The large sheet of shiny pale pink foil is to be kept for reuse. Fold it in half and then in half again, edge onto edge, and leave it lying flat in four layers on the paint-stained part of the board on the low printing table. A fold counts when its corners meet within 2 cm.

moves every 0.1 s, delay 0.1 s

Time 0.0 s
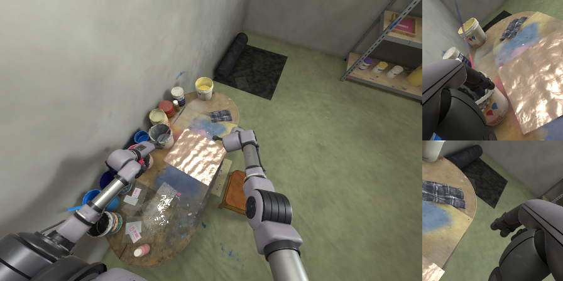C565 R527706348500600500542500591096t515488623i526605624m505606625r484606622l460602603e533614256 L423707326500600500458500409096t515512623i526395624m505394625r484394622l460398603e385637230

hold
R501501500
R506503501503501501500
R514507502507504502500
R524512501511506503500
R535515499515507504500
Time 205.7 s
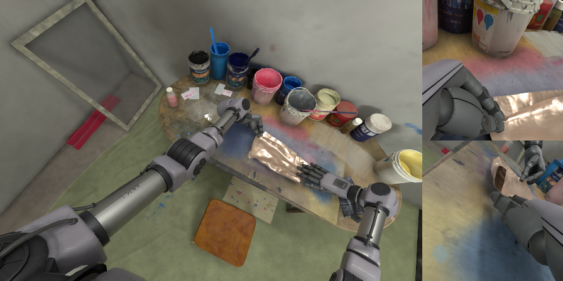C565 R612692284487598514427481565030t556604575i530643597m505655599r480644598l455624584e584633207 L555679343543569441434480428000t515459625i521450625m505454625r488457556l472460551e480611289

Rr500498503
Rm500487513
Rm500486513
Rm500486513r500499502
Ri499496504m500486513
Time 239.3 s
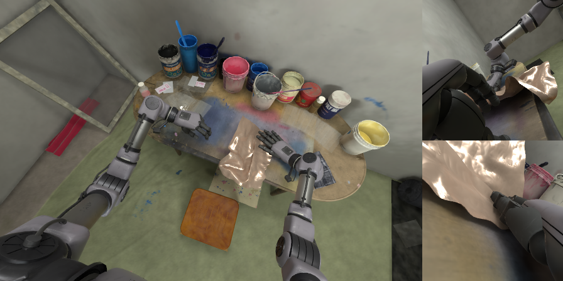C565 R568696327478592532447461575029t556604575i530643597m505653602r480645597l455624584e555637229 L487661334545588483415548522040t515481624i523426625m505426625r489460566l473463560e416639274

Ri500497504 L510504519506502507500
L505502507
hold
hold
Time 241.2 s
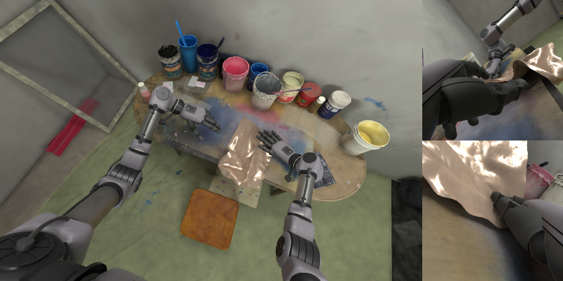C565 R568696327478592532447461575029t556604575i530643597m505653602r480645597l455624584e556637229 L490663341538592488412540527043t572430599i529371610m505372622r486420621l470446598e427637280

Rm499495505 Lt484478484i501491491m500489491l490453485
Rm499495505 Lt494494496i501493493m500493493r499489489
Lt497497499l498493493
Ri500496503m499495506 Lm500495495
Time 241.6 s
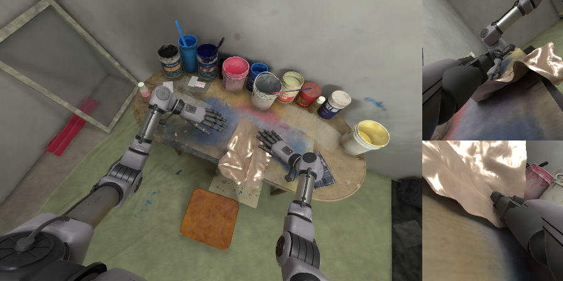C565 R568696327478592532447461575029t556604575i530643597m505653602r480645597l455624584e555637229 L490663341538592488412540527029t557397575i530358598m505350605r480356598l457382590e427637280

Rm499495506
Rm499495506
Rm499495506
Ri499496505m499495506
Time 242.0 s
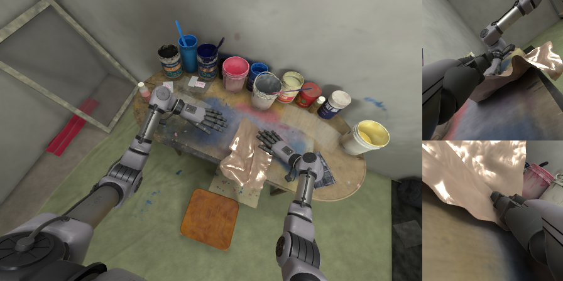C565 R568696327478592532447462575029t556604575i530643596m505654602r480645597l455624584e555637229 L490663341538592488412540527029t555396575i530357597m505347602r480355597l456378585e427637280

Rm499495505
Rm499494506
Rm499494506
Ri500496504m499495505
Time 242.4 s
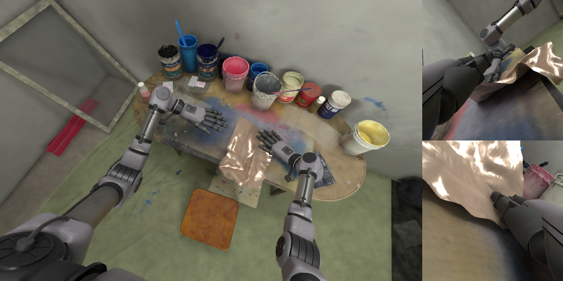C565 R568696327478592532447461575029t556604575i530643597m505653602r480645597l455624584e555637229 L490663341538592488412540527029t555396575i530357597m505347602r480355597l456378585e427637280

Rm499495505
Ri500497504m499495505
Rm499495505
Rm499495505
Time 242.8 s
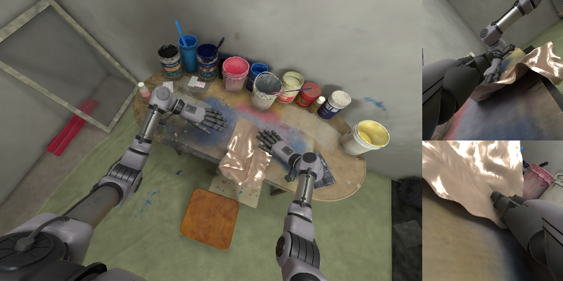C565 R568696327478592532447461575029t556604575i530643597m505653602r480645597l455624584e556637229 L490663341538592488412540527029t555396575i530357597m505347602r480355597l456378585e427637280

Rm499495505
Rm499495505 L501501499
Rm499495506 L511502496500497500500
Rm499494506 L524505493500494500500
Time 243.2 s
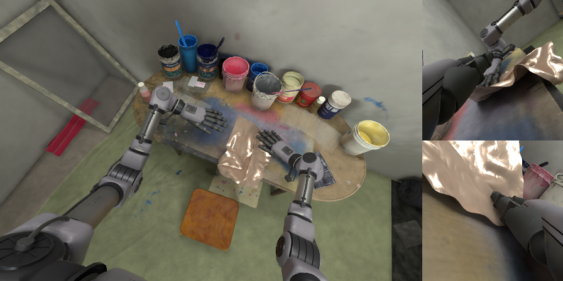C565 R568696327478592532447461575029t556604575i530643597m505653602r480645597l455624584e556637229 L491663341538592489412540526029t555396575i530357597m505347602r480355597l456378585e427637280

Rm499494506 L531506491500492500500
Rm499495505 L533507490500491500500
Rm499494506 L532508490501492500500
Rm499494507 L531511490501493500500
